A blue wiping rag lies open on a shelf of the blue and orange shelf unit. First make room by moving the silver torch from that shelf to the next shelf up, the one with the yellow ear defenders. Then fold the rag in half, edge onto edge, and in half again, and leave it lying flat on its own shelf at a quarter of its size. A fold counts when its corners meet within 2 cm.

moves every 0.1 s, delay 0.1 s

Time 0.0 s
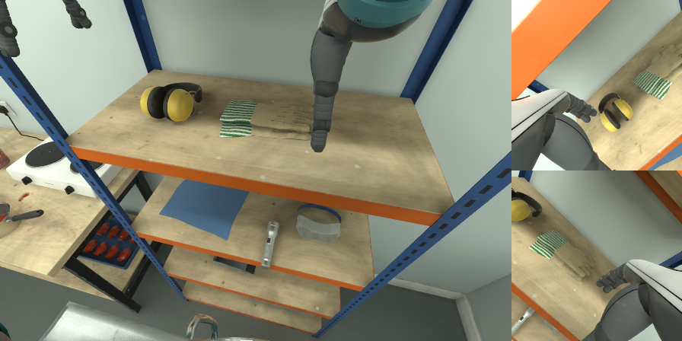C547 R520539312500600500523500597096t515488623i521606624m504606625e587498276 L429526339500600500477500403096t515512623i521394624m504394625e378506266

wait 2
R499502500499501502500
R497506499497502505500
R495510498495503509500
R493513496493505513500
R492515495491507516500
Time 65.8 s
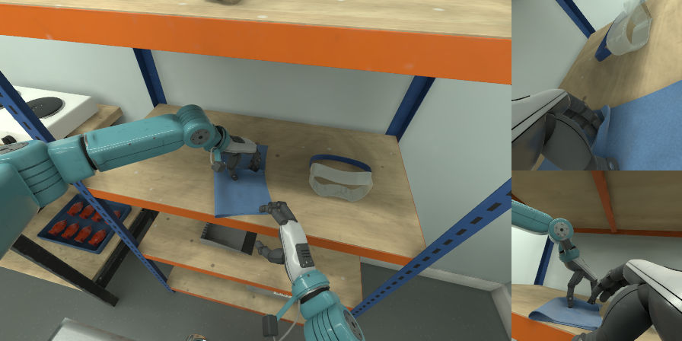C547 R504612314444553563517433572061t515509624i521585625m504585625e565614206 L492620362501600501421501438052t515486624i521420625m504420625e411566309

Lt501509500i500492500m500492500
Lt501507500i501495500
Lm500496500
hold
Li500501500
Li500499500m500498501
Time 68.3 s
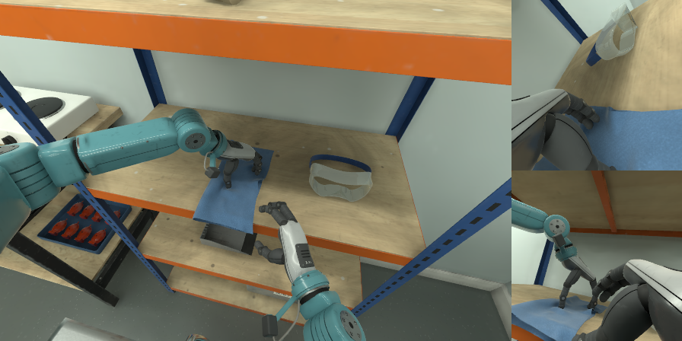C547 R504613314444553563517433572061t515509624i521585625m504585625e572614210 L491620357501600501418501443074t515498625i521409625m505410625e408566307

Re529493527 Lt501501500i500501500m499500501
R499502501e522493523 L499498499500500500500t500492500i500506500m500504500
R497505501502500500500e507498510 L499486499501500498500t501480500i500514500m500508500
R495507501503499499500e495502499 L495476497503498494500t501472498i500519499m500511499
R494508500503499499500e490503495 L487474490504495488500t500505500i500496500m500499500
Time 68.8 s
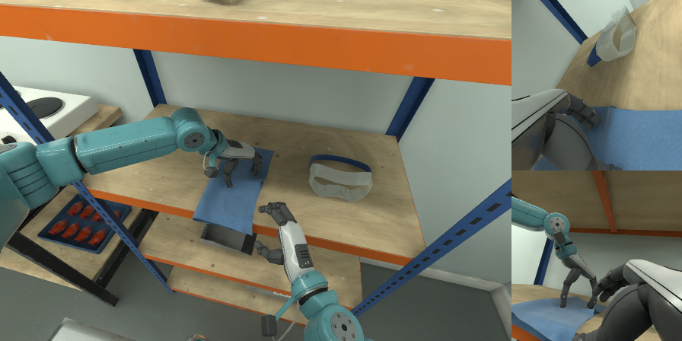C547 R503614314444552564517432571061t515509624i521585625m504585625e582612220 L490617357503600502418503443054t516485625i521419625m504414625e405565306

R494508500503500499500e489503494 L480479483506493484500t499514500m500496500
R495508500503500499500e490503495 L479488481506493484500
R497505501e495501498 L488495488503496490500
Re498500500 L497499496
hold
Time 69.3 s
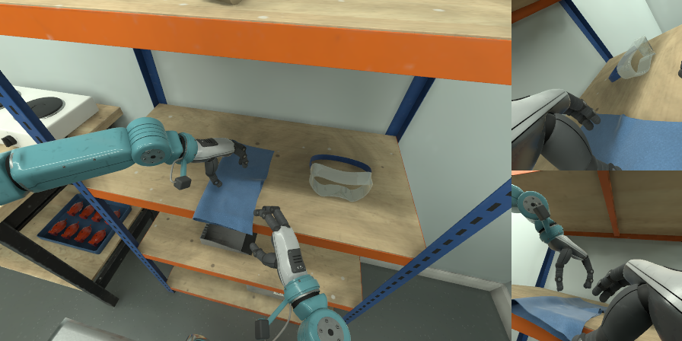C547 R501617315444550566516428568061t515509624i521585625m504585625e579613219 L484609350523597511427525437066t515494625i521412625m504412625e392564295

L500501500500500500500
hold
hold
hold
R498504500502500500500 L488497489504495490500
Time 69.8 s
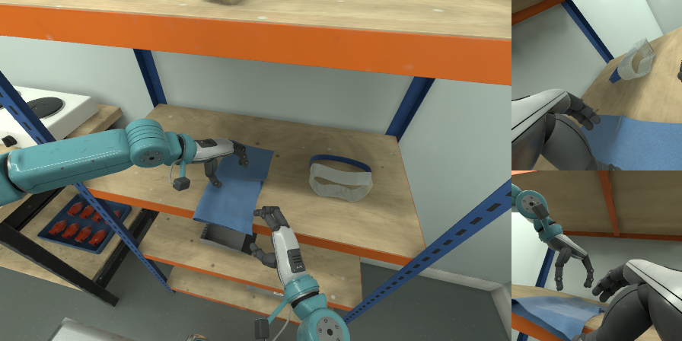C547 R501617315444550566516428568061t515509624i521585625m504585625e578613218 L484609350524596511427525437067t515494624i521412625m504412625e391564295

R495508500503500499500 L475493477507491480500
R493508499503500499500 L473492472508492480500
R495506500 L482495478506495485500
R498505502501500500500 L489498483504496488500
R497503502501500500500 L490499484504496489500
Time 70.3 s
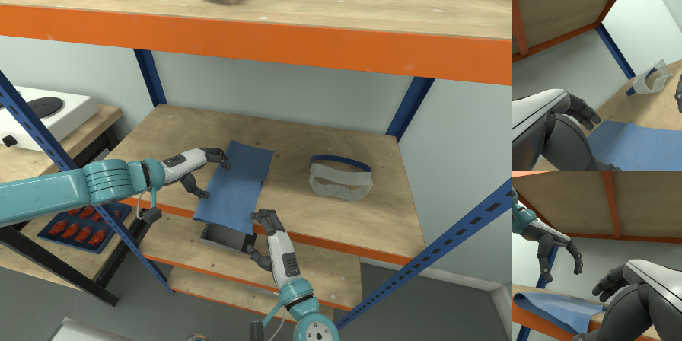C547 R499621315445548568515426565061t515509624i521585625m504585625e576614218 L475606341547585525445550433067t515494624i521412625m504412625e379564278

R496502500 L489499483504496489500
R497502500 L491500482504496489500
R498503501 L491502482504495489500
R498503502 L490504481504495489500
R496503502 L488507475505494486500
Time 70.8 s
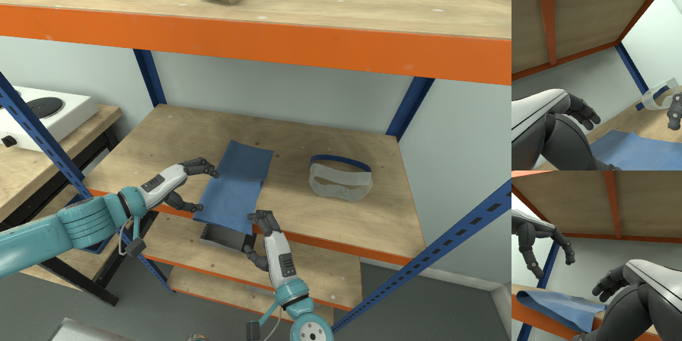C547 R497622315445548568515425564061t515509624i521585625m504585625e574614219 L470605331561570536464566434067t515494624i521412625m504412625e377578252

R496504502501500500500 L487512472506492483500
R496504502 L490522480505493487500
R495504502 L496531492503496492500e536529465
R494504503 L501535501502498495500
R495504503 L502533502501499497500
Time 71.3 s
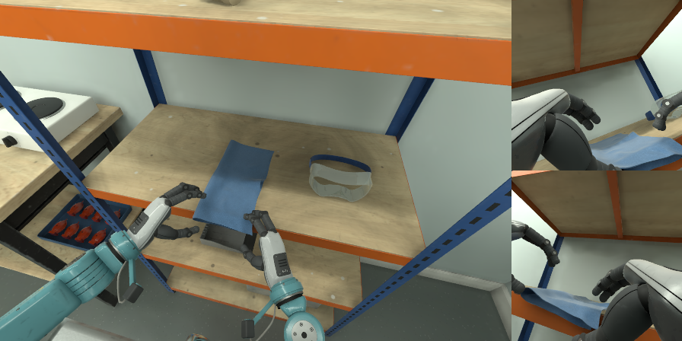C547 R494624317445547569515425564061t515509624i521585625m504585625e572614221 L466617323570554548484576437067t515494624i521412625m504412625e395596226

L501520501
hold
hold
R500501500
hold
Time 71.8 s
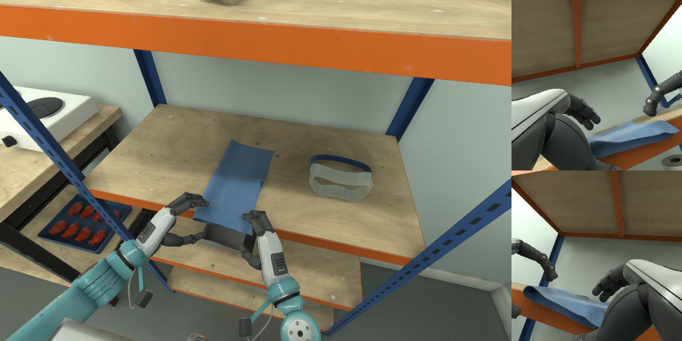C547 R494625317445547569515425564061t515509624i521585625m504585625e572614222 L467622324570553548485577438067t515494624i521412625m504412625e398598226

R500500501 L501500501
R500502508 L502500507
R501503515 L504500513
R502503519 L504500516
R504501518 L504500516
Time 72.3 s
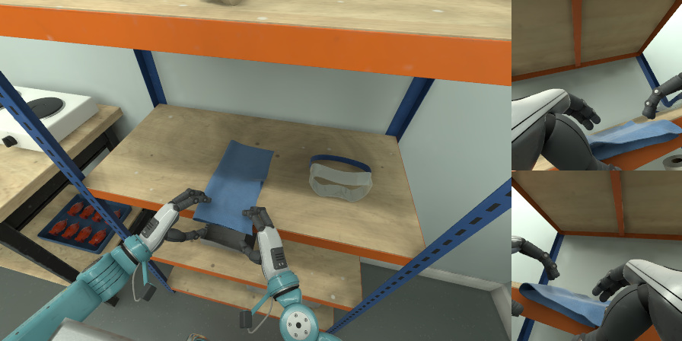C547 R494626321445547569515425564061t515509624i521585625m504585625e571614224 L468622327570553548485576437067t515494624i521412625m504412625e398599228

R504500514 L503500514
R503499511 L503499511
R501497507 L502497507
R500494502 L501495502
R500492500 L500494500
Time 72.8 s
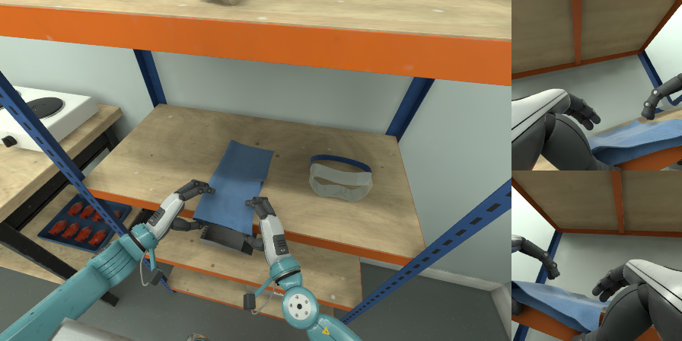C547 R495625327445547569515425564061t515508624i521585625m504585625e571614230 L469621333570553548485577437067t515494624i521412625m504412625e398601235

R500492499 L499494499
R499491497 L500494499
R499491495 L500493499
R499490495 L499493498
R499491495 L499494498
